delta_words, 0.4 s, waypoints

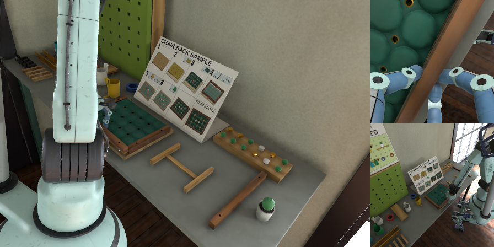R -238 626 776, 21 97 6, -70 20 -68, 18, tips 0 -22 147, 13 9 144, -8 9 145. Base. Camera 678, 7 59 81, 99 -12 0

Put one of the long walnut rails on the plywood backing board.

R right 3 down 1 away 7 ccw 1 close 15t500508496i499498499m499492499 B500500500
